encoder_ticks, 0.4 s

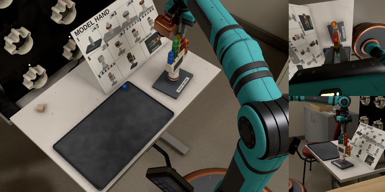R joints 49 -3 100 0 83 -132, 429 -426 276, 0 0 -100, -99 13 0, 16. Camera 155 405 1089, 26 -52 -81, -90 -44 -1
2608,2010,3181,2050,2997,546,16

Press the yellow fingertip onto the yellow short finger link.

2609,2010,3181,2050,2997,540,31
